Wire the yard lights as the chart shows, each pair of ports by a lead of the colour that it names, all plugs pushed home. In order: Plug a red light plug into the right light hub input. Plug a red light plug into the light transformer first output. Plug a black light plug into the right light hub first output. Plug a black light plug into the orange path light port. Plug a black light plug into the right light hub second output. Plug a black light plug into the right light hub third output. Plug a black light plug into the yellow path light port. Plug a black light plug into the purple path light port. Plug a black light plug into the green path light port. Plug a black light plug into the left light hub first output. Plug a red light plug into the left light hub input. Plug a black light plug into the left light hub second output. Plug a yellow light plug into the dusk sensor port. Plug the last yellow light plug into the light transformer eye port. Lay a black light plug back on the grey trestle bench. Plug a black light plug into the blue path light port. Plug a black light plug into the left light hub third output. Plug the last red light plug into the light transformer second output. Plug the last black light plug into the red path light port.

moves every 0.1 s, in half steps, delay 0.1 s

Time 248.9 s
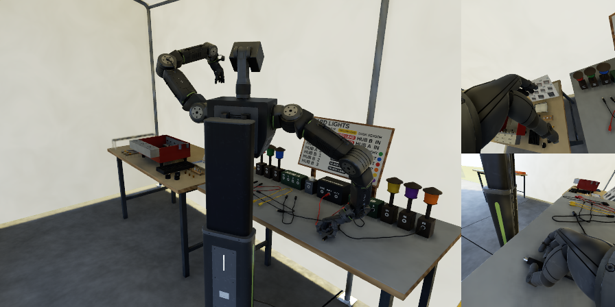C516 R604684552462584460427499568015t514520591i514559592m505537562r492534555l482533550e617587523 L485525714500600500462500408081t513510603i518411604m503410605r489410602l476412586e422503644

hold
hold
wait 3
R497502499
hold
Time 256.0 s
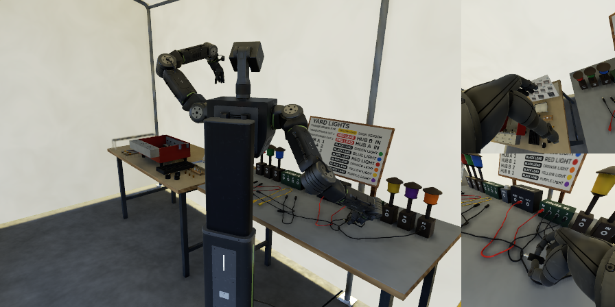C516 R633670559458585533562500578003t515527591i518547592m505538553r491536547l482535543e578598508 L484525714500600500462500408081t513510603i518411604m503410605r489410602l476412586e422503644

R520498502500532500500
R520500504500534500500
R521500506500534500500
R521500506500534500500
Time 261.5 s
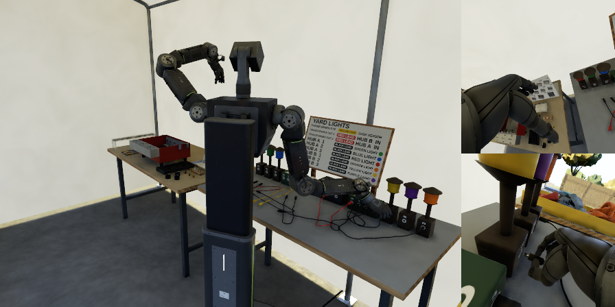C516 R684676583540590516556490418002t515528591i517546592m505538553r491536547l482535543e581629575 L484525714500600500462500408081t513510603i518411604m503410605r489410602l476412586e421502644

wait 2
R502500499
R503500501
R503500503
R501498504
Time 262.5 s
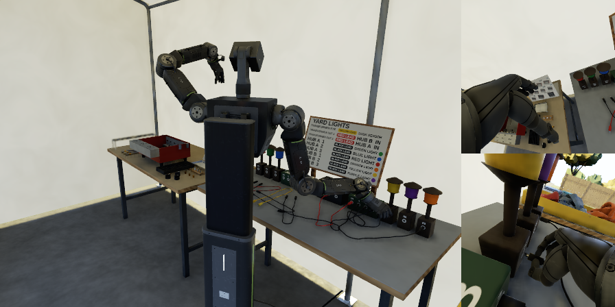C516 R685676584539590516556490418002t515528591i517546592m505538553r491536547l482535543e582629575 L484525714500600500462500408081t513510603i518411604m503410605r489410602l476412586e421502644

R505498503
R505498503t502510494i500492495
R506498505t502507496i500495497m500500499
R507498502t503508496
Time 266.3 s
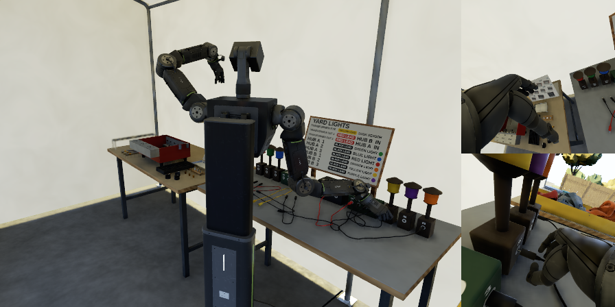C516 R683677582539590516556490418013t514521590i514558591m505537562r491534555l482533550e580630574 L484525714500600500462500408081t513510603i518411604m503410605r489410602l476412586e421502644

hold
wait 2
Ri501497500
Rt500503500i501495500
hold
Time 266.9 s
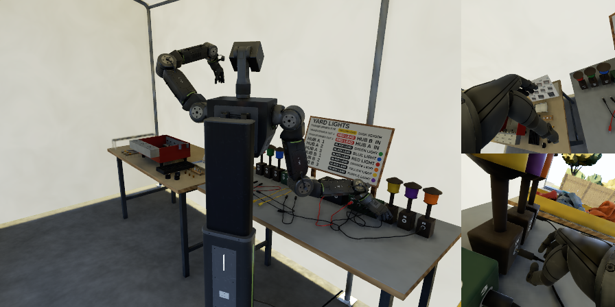C516 R682677581539590516556490418013t514522590i514557591m505537562r491534555l482533550e579630574 L484525714500600500462500408081t513510603i518411604m503410605r489410602l476412586e421502644

Rt500503500i500495500
Rt500503500i500495500
Ri500495500
Rt500503500i501495500
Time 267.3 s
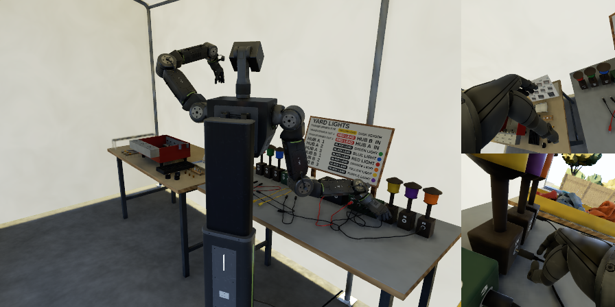C516 R682677581539590516556490418006t515525591i515551592m505537562r491534555l482533550e579630574 L484525714500600500462500408081t513510603i518411604m503410605r489410602l476412586e421502644

Rt500503500i501495500
Rt500503500i501495500
Rt500504500i500496500
Rt500504500i499500500
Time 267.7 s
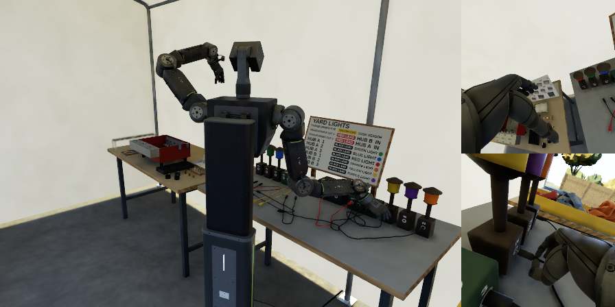C516 R682677581539590516556490418000t515529591i516545592m505537562r491534555l482533550e579630574 L484525714500600500462500408081t513510603i518411604m503410605r489410602l476412586e421502644

Rt500500499i500499499
Rt500503498i501495497m500500499
Rt501506496i502491495m500500497r500500498l501500498
Rt501509495i502490494
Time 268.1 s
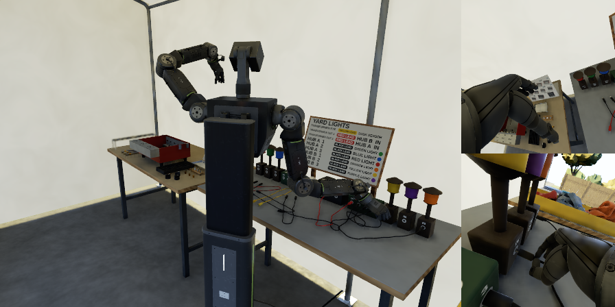C516 R682677581539590516556490418000t514529591i516545592m505537562r491534555l482533550e579630574 L484525714500600500462500408081t513510603i518411604m503410605r489410602l476412586e421502644

Rm500500497r500500498
Rt501510495m500500497r500500498l500500498
Rr500500498
Rm500500497r500500498l500500498
hold
Rm500500498r500500498l500501498
Rm500500498r500501498
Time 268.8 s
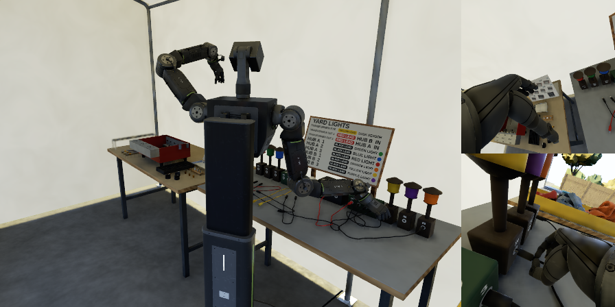C516 R682677581539590516556490418000t515529591i516544592m505537555r491534551l482533545e579630574 L484525714500600500462500408081t513510603i518411604m503410605r489410602l476412586e421502644

Rt501508496i501492495r500500499l500500499
Rt500503499i500497499m500500501r500500501l500499500
Rt500499500i500501500l500499501
Rt500493501i498510501m500500504r500500502
Rt500491501i498513501m500500505l500500501
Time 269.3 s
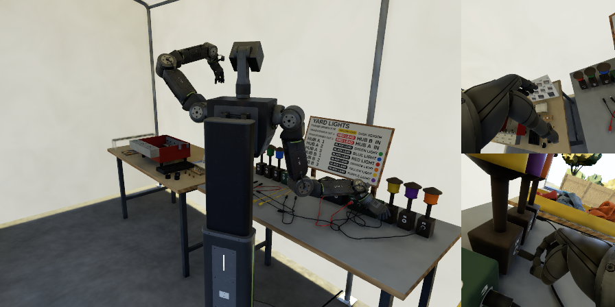C516 R682677581540590516556490418000t515531590i517542591m505537555r491534550l482533545e579630574 L484525714500600500462500408081t513510603i518411604m503410605r489410602l476412586e421502644

Rt500495500i498512500m500500505r500500502l500501503
Ri499506500m500500504l500500503
Ri500501500r500500502
Ri500499500
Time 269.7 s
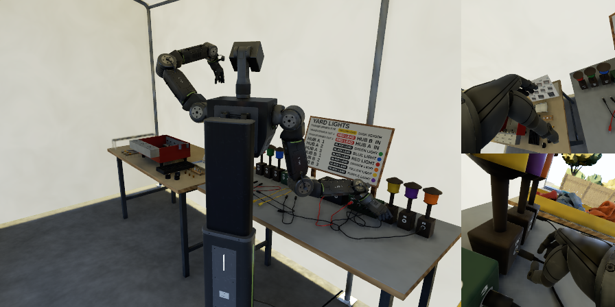C516 R682677581539590516556490418010t515524590i515555592m505537561r491534552l482533547e579630574 L484525714500600500462500408081t513510603i518411604m503410605r489410602l476412586e421502644

R501502497r500500502l501500501
R501506497l501500501
Rt500501500l500500501
Rr500500501l500500501
hold
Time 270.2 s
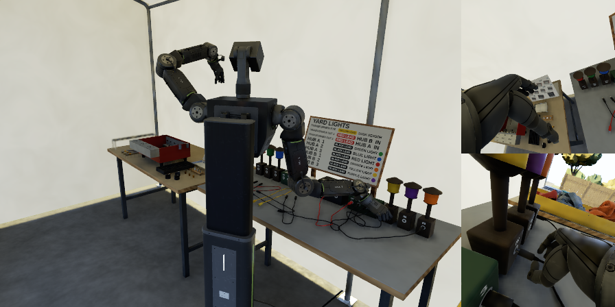C516 R682678581539590516556490418008t515525590i515555592m505537562r491534555l482533550e579630574 L484525714500600500462500408081t513510603i518411604m503410605r489410602l476412586e421502644

Rt500502500i500497500
Rt500504500i500495500
hold
Rt500503500i501495500
Ri501495500
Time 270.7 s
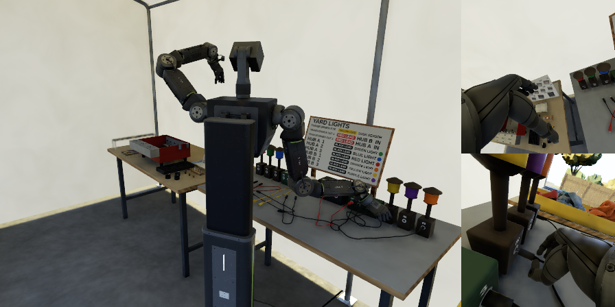C516 R682678581539590516556490418003t515528590i515550592m505537562r491534555l482533550e579630574 L484525714500600500462500408081t513510603i518411604m503410605r489410602l476412586e421502644

Ri501495500
Rt500503500i501495500
Rt500504500i499500500
Rt500501499i500498499
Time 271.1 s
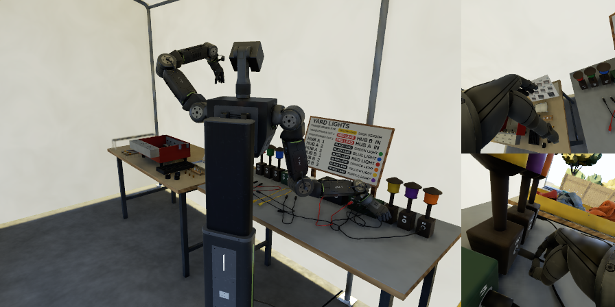C516 R682678581539590516556490418000t515529591i516545592m505537562r491534555l482533550e579630574 L484525714500600500462500408081t513510603i518411604m503410605r489410602l476412586e421502644

Rt501504497i501495496m500500499r500500498l500500499
Rt501507495i502491494m500500497l500500498
Rt501509495i502490494r500500497l501500498
Rm500500497l501500498
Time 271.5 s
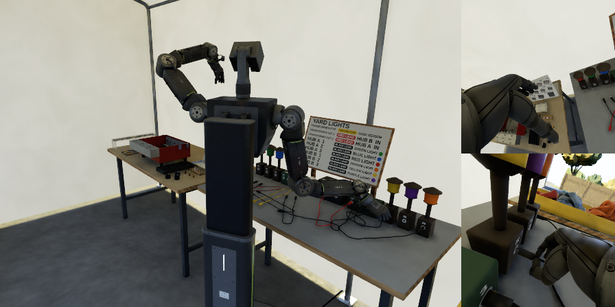C516 R682678581539590516556490418000t515530590i516545591m506537560r491534554l482533548e579630574 L484525714500600500462500408081t513510603i518411604m503410605r489410602l476412586e421502644

Rt501508497i501492496m500500497r500500498l501500498
Rt501505498i501495498r500500498l500500498
Rm500500497r500500498l500500498
Rr500500498l500500498
Rm500500498r500501498l500501498
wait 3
R502498499
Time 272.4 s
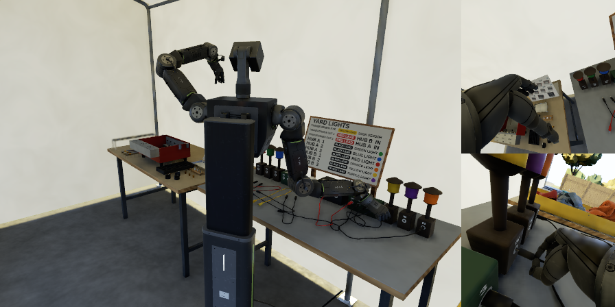C516 R682678581539590516556490418000t515530591i516544592m506537554r492535549l482534544e579630574 L484525714500600500462500408081t513510603i518411604m503410605r489410602l476412586e421502644

R502496499
hold
R503496501t501506497i501494496m500501499r500501499l500501500
R504496501t501507497i501493496l500501499
R505496503t501508496r500501498
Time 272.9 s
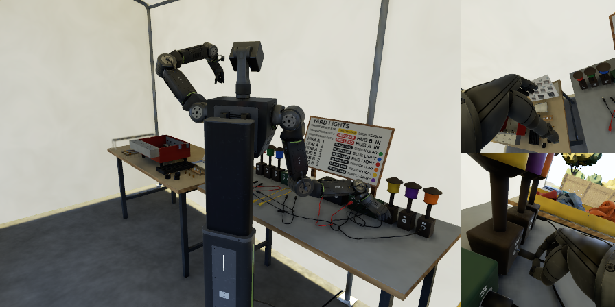C516 R683677581539590516556490418000t514530591i516544592m506537554r492535549l482534544e579630574 L484525714500600500462500408081t513510603i518411604m503410605r489410602l476412586e421502644

R506498506t502509496i502491495m500500499
R507500508t502510495i502491494
R509502508t503510495i502490494
R511500507
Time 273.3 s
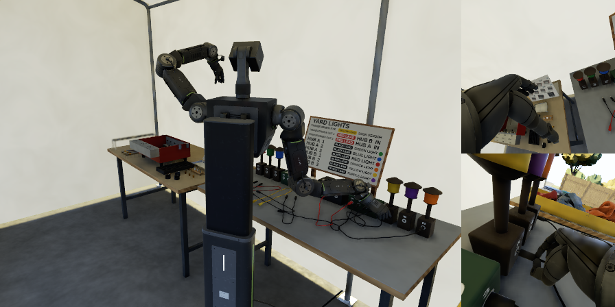C516 R683677581539590516556490418000t513530590i516545592m506538553r492536547l482535543e580630574 L484525714500600500462500408081t513510603i518411604m503410605r489410602l476412586e422502644

R511500509
R512500511
R512500513
R515500514
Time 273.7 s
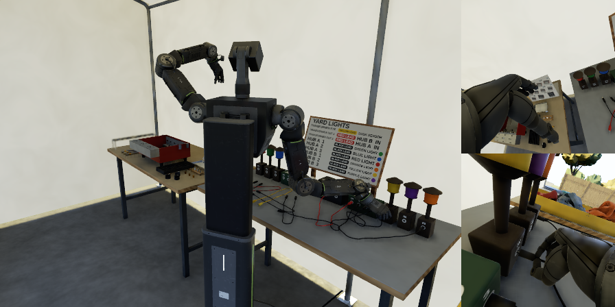C516 R683677581539591516556490418000t513530590i516545592m506538553r492536547l482535543e581629575 L484525713500600500462500408081t513510603i518411604m503410605r489410602l476412586e422502644

R503502501500500500500
R501502502
hold
hold
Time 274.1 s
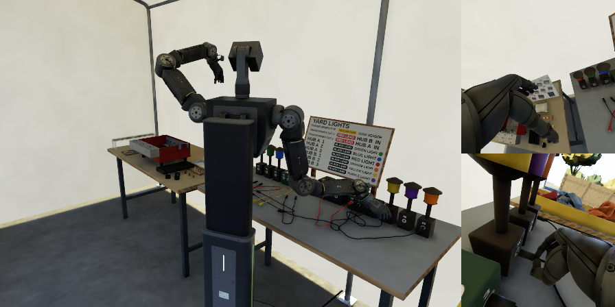C516 R683677581540590516556490418000t513530590i516545592m506538553r492536547l482535543e580629575 L484525714500600500462500408081t513510603i518411604m503410605r489410602l476412586e421502644

hold
hold
hold
R504500505
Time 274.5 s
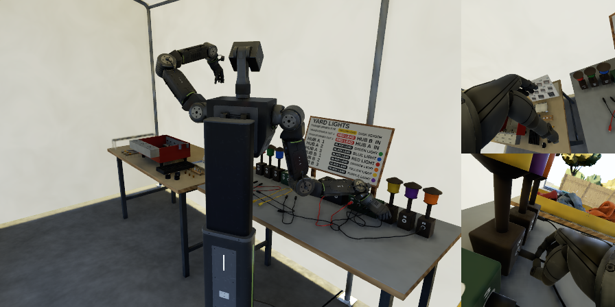C516 R683677581539591516556490418000t513530590i516545592m506538553r492536547l482535543e580630575 L484525714500600500462500408081t513510603i518411604m503410605r489410602l476412586e422502644

R507500508
R509500510
R512498511
R514498512
R517498514
R517500514
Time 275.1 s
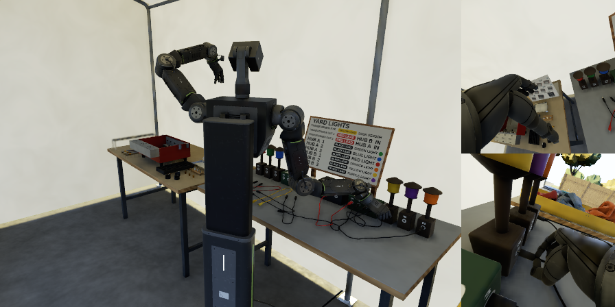C516 R683677581539591516556490418000t513530590i516545592m506538553r492536547l482535543e581629575 L484525713500600500462501408081t513510603i518411604m503410605r489410602l476412586e422502644

R517500515
R518500517
R517500515
R504504501500500500500
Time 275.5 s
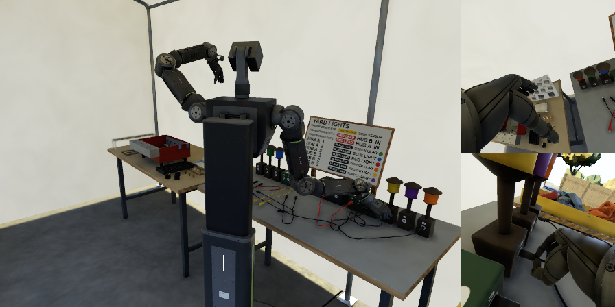C516 R684677582539591516556490418000t513530590i516545592m506538553r492536547l482535543e582629576 L483525713500600500462501408081t513510603i518411604m503410605r489410602l476412586e422502644

R503502501
hold
hold
hold
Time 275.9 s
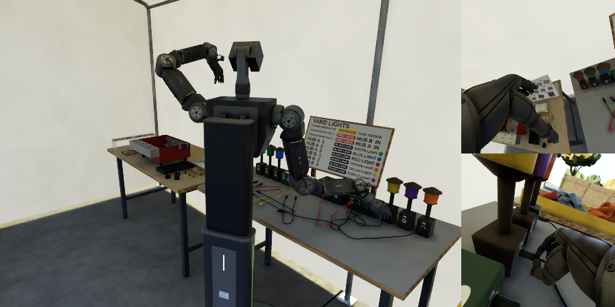C516 R684677582539591515556490418000t513530590i516545592m506538553r492536547l482535543e581629576 L484525714500600500462500407081t513510603i518411604m503410605r489410602l476412586e421502644

hold
R500500500501498497500
R497500497
R494500495
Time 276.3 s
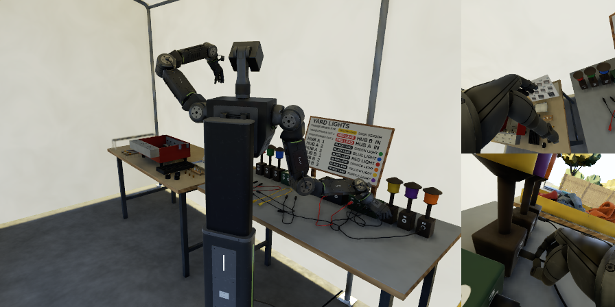C516 R684677582539591516556490418000t513530590i516544592m506538553r492536547l482535543e581629575 L484525714500600500462500408081t513510603i518411604m503410605r489410602l476412586e422502644

R492500494t502509496i501491495
Rt502506497i501494496
Rt501505498i500495497
R496500495t501506497i500493496
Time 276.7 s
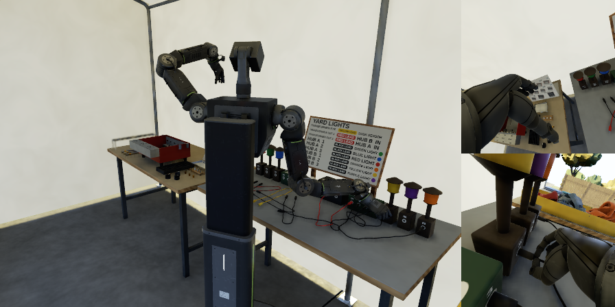C516 R683677582540590516556490418000t515530591i517544592m506538553r492536547l482535543e579630575 L485525714500600500462500408081t513510603i518411604m503410605r489410602l476412586e421502644

Rt500508496
Ri501492495
Rt500510495i500491494
Rt501511494i501490493
hold
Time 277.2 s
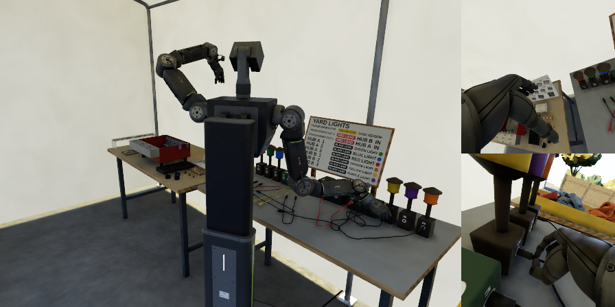C516 R683677582540590516556490418000t515530591i517544593m506538553r492536547l482535543e579630574 L484525714500600500462500408081t513510603i518411604m503410605r489410602l476412586e421502644

hold
R499498498
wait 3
Rt501510495i502491494
Rt500503498i500499497m500499502r500499502l501499502
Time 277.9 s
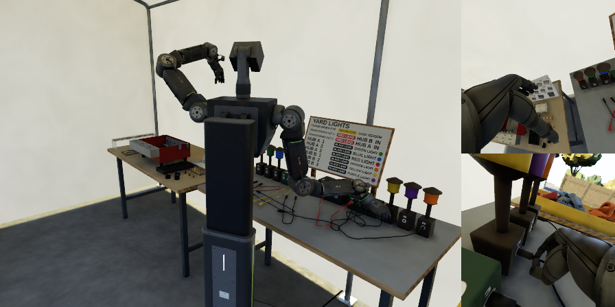C516 R683677582540590516556490418000t515530591i516544592m506538553r492536547l482535543e579630575 L484525714500600500462500408081t513510603i518411604m503410605r489410602l476412586e421502644

Rt500495499i499510499m500499506r500498506l501498505
Rt499490501i498515500r500499505l500499504
Rt499489502i498514501l500499503
R499500498t499493500i499507500m499500505r500500502
Rt500498499l500500501
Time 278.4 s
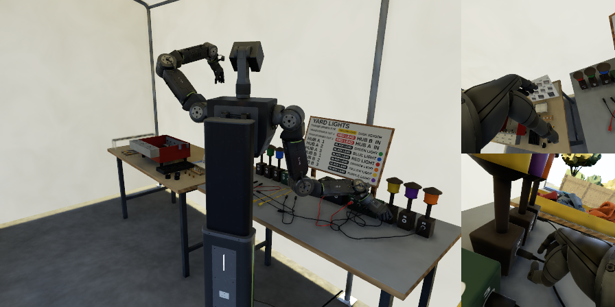C516 R683677581540590516556490418012t514522592i514557592m506537558r492534552l482533547e579630575 L484525714500600500462500408081t513510603i518411604m503410605r489410602l476412586e421502644

Rm500500503r500500502l500500501
R499494498l500500502
R496484495r500500502
R491470490
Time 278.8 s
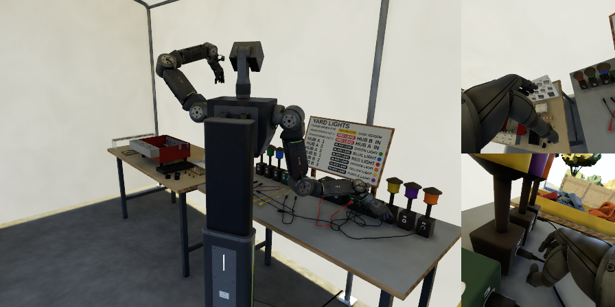C516 R683677582540590516556490418015t514520591i514559591m505536562r492534554l482533549e579630575 L484525714500600500462500408081t513510603i518411604m503410605r489410602l476412586e421502644

R488458487
R485456486
R489470491
hold
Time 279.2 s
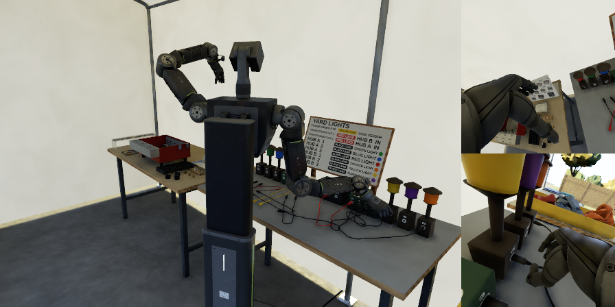C516 R681671580540590516556490418015t514520591i514559591m505536562r492534556l482533550e577630573 L484525714500600500462500408081t513510603i518411604m503410605r489410602l476412586e421502644

hold
hold
hold
R492498494500496500500
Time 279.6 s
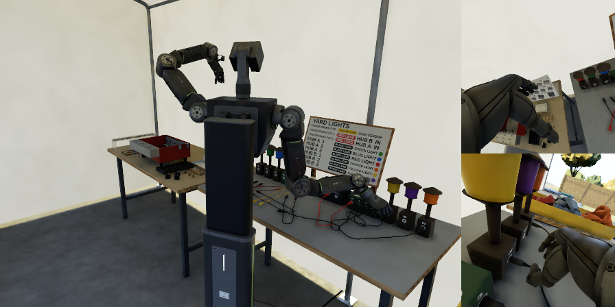C516 R681669580540590516556490418015t514520591i514559591m505536562r492534556l482533550e576630573 L484525714500600500462500408081t513510603i518411604m503410605r489410602l476412586e421502644

R482496491502492499500
R469494487504486499500
R459492484506480500500
R447492479508472499500e445500425
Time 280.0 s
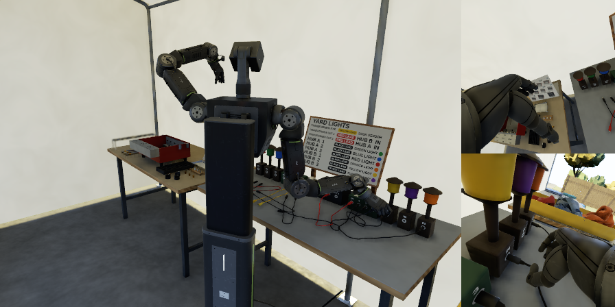C516 R677669578539590519561491421015t514520591i514559591m505536562r492534556l482533550e571631569 L484525714500600500462500408081t513510603i518411604m503410605r489410602l476412586e421502644

R438492478510466499500e443490392
R434494477508464499500e446478370
R433496479508462499500e453466366
R433498486506462500500e462456372
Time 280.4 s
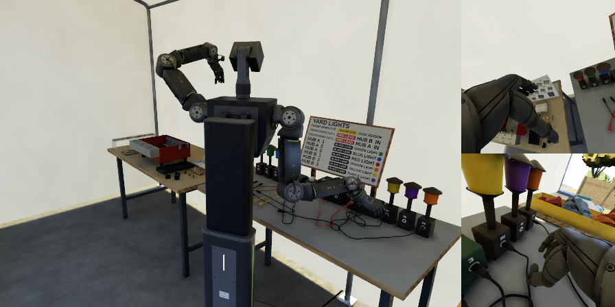C516 R667667575535589530575493434015t514520591i514559591m505536562r492534556l482533550e561628549 L484525714500600500462500408081t513510603i518411604m503410605r489410602l476412586e421502644

R432500492507462502500e470448377
R432500498507462502500e480442385
R434502502507462502500e489436392
R434502504507462502500
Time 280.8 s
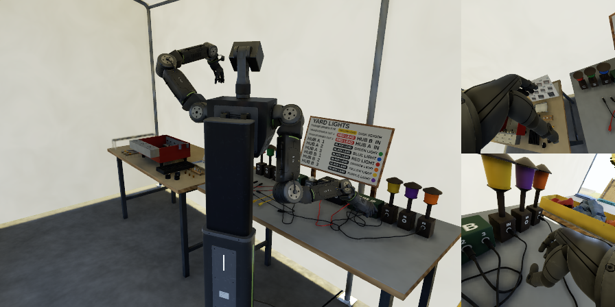C516 R655667574527588540588495452015t514520591i514559591m505536562r492534556l482533550e557619529 L484525714500600500462500408081t513510603i518411604m503410605r489410602l476412586e422502644

R433502508505460503500
R437500512505460503500
R438500515505460503500
R438500517505462503500
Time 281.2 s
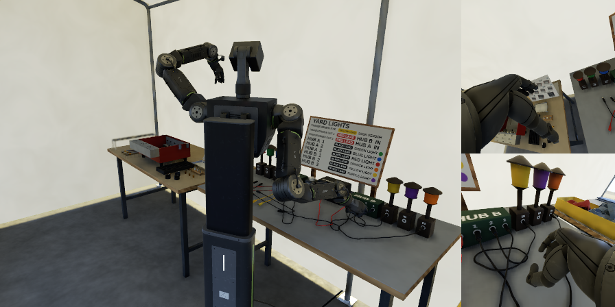C516 R644667576517587547596497471015t514520591i514559591m505536562r492534556l482533550e555612520 L484525714500600500462500408081t513510603i518411604m503410605r489410602l476412586e422502644

R435502520503462503500
R432500524503462503500
R430500524503460503500
R433500526503460503500
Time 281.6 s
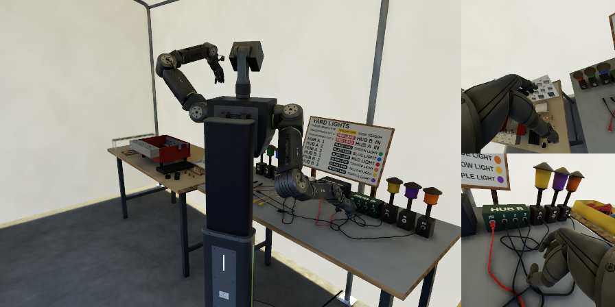C516 R633667580505586551600498493015t514520591i514559591m505536562r492534556l482533550e555604512 L484525714500600500462500408081t513510603i518411604m503410605r489410602l476412586e422502644

R435500527503460503500
R435500527503462501500
R435500527503462501500
R435500527503462501500
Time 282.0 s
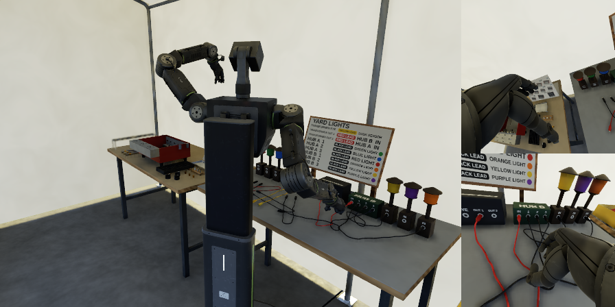C516 R621667584492585551599499516015t514520591i514559591m505536562r492534556l482533550e560596506 L484525714500600500462500408081t513510603i518411604m503410605r489410602l476412586e422502644

R438502528503460501500
R438504528503460501500
R438506530501460502500
R439510532501462502500
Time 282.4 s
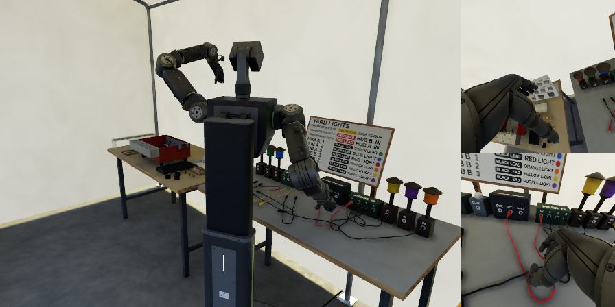C516 R609667589481585549593499538015t514520591i514559591m505536562r492534556l482533550e566592503 L484525714500600500462500408081t513510603i518411604m503410605r489410602l476412586e422502644

R437510534501462502500
R438512536503460501500
R437514539503460501500
R435518541501460502500
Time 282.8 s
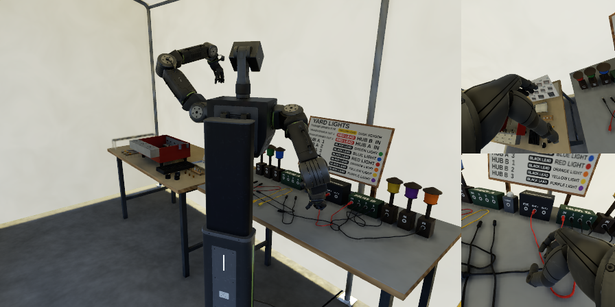C516 R598669595470585544582500558015t514520591i514559591m505536562r492534556l482533550e575591503 L484525714500600500462500408081t513510603i518411604m503410605r489410602l476412586e422502644

R434520544501462502500
R432522544501460502500
R434522542501462502500
R441522538500464500500
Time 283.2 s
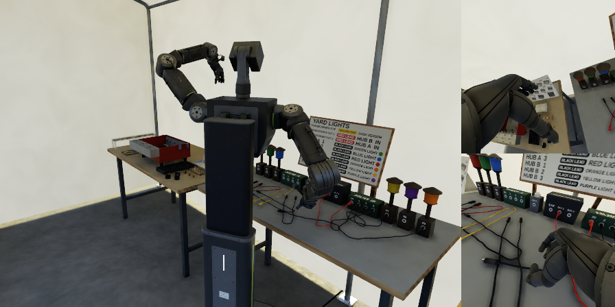C516 R586672602460584536566500575015t514520591i514559591m505536562r492534556l482533550e584594507 L484525714500600500462500408081t513510603i518411604m503410605r489410602l476412586e422502644

R450518533500470500500
R460516525500476500500
R468512518500482500500
hold
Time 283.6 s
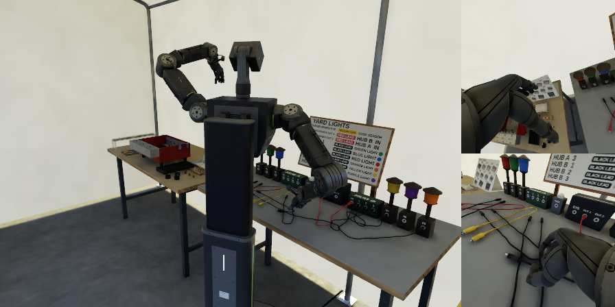C516 R575676608453584528550499587015t514520591i514559591m505536562r492534556l482533550e593600515 L484525714500600500462500408081t513510603i518411604m503410605r489410602l476412586e422502644

hold
R498500501
hold
hold
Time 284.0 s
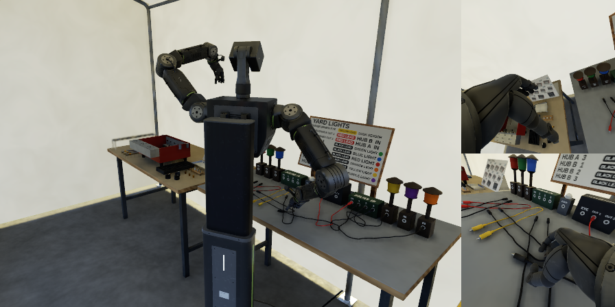C516 R573676609452584526547500588015t514520591i514559591m505536562r492534556l482533550e594600515 L484525714500600500462500408081t513510603i518411604m503410605r489410602l476412586e422502644

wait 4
R500500500
hold
hold
hold
R497498503
R493500504
R488502508500502500500
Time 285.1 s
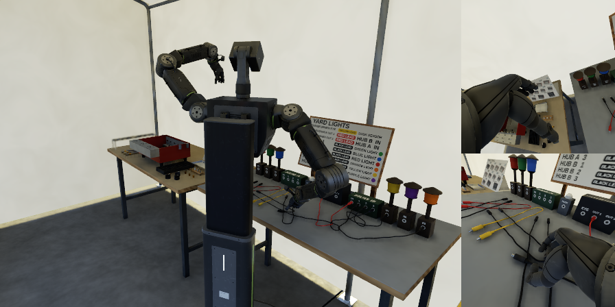C516 R573676610452584526547500588015t514520591i514559591m505536562r492534556l482533550e593601516 L484525714500600500462500408081t513510603i518411604m503410605r489410602l476412586e422502644

R482506510
R477508514500504500500
R474508517500504500500
R474510517500506500500
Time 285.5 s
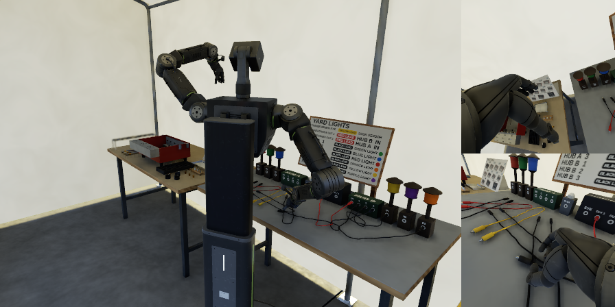C516 R570677612453584527549500587015t514520591i514559591m505536562r492534556l482533550e590603516 L484525714500600500462500408081t513510603i518411604m503410605r489410602l476412586e422502644

R476512516
R480518515500504500500
R483524514
R488528508
